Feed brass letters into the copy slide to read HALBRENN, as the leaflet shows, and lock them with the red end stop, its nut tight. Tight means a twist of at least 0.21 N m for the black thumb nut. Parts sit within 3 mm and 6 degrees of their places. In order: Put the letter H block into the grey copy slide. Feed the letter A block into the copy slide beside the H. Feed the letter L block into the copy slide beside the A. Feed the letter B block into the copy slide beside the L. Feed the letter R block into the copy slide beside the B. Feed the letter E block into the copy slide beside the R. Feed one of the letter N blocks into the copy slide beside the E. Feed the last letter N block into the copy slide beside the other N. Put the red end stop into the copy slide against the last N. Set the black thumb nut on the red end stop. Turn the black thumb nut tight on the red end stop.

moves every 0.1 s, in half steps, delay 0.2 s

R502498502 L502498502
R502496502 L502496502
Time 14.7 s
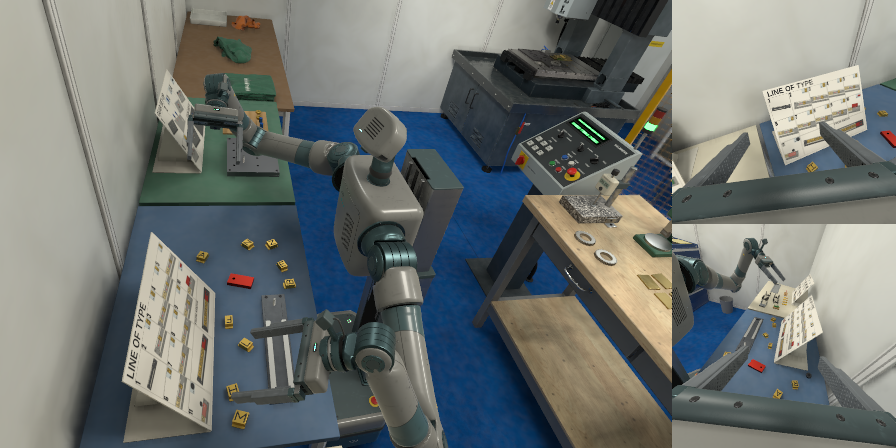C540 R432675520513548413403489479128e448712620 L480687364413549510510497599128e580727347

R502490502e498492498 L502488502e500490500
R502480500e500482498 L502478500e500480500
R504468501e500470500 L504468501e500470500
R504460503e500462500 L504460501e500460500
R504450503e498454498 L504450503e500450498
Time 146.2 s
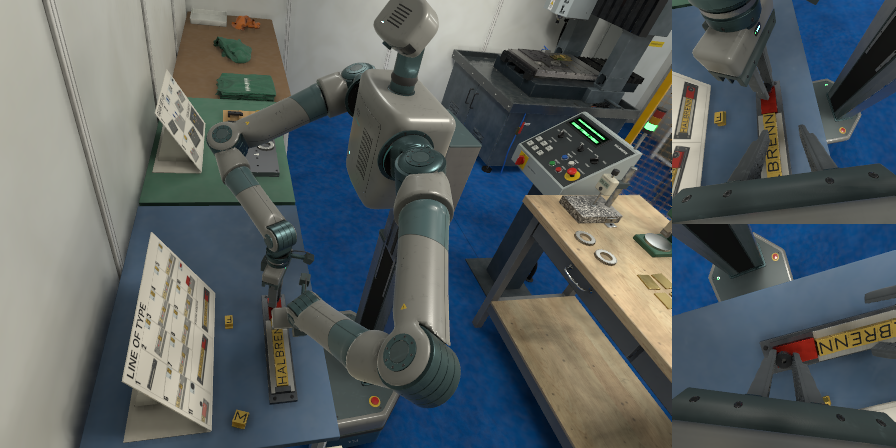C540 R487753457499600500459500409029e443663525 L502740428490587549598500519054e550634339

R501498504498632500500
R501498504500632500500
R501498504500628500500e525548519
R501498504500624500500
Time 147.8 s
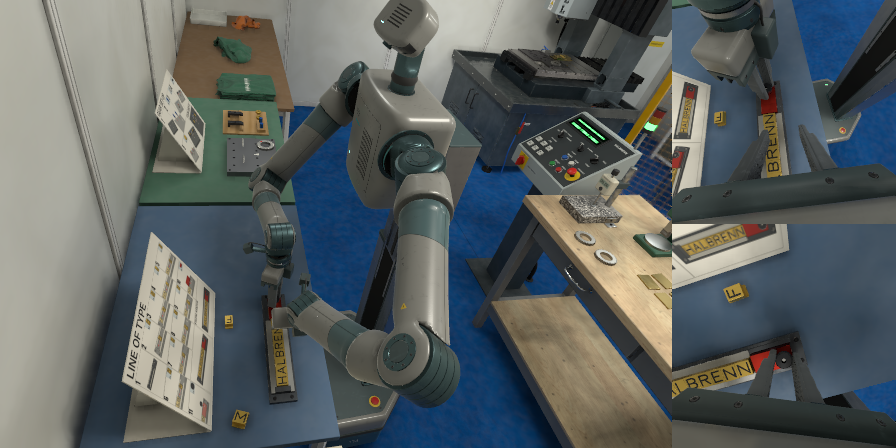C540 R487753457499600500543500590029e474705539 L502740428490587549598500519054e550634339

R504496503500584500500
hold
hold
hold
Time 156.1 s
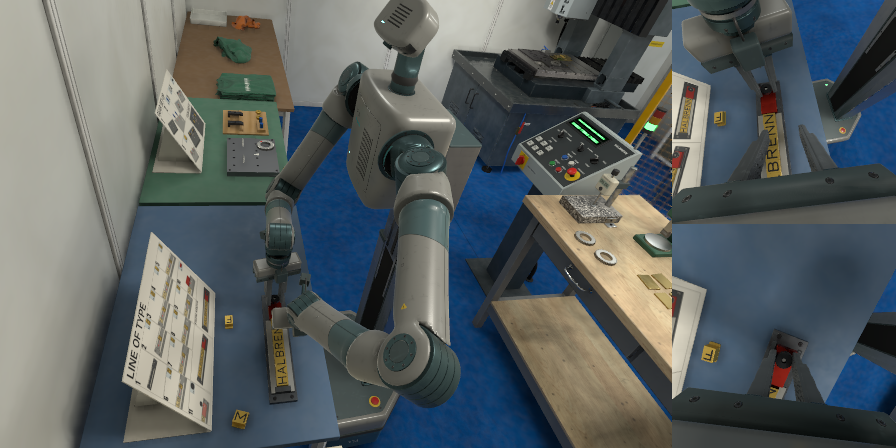C540 R487754457500600500593500536028e485712539 L502740428490587549598500519054e550634339

hold
R502496502500498500511
hold
hold
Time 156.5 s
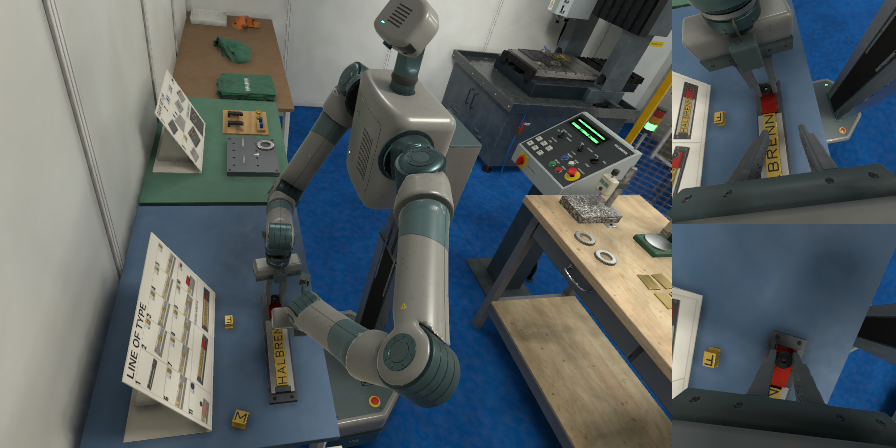C540 R487754457500600500594500534029e486712539 L502740428490587549598500519054e550634339

hold
R502498500500478500500
R502500500500436500500
R502500502500396500500
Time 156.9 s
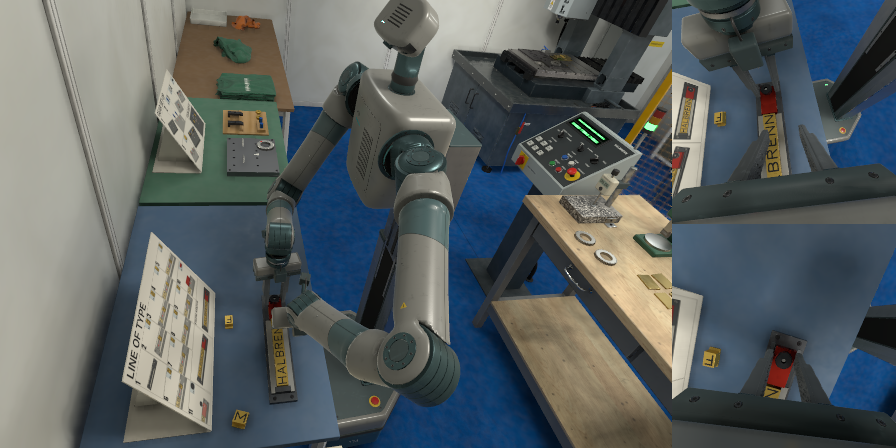C540 R487753458500600500594500535039e485711538 L502740428490587549598500519054e550634339

R502500502500372500500
R502498502500364500500
R502498502500364498500
R502498502500364498500
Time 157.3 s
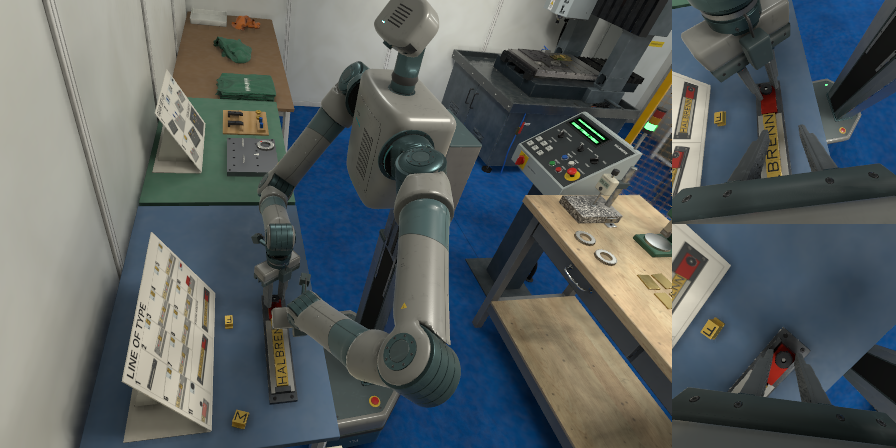C540 R487754457499600500557500582039e472703539 L501740428490587549598500519054e550634339

R502498502500364498500
R502498502500364498500
R502498502500364498500
R502498502500364498500
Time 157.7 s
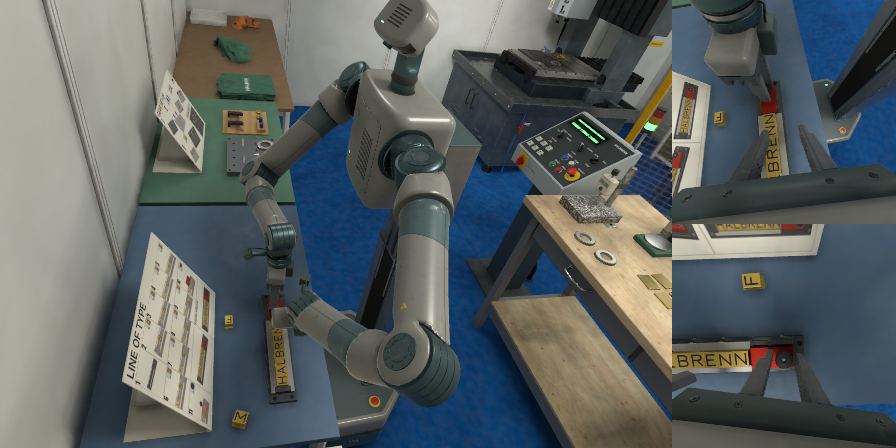C540 R487754457499600500478499598039e460692537 L502740428490587549598500519054e550634339

R502498502500364498500
R502498502500362500500
R502498502500362500500
R502496502500364498500
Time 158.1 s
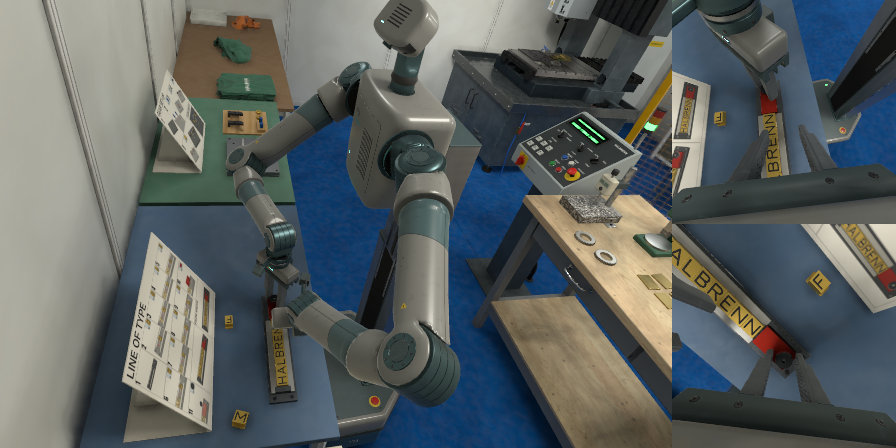C540 R487754457499600500413499550039e451680533 L501740428490587549598500519054e550634339

R502496502500364498500
R502496502500364498500e470428468
R502498502500364500500
R502498502500364500500
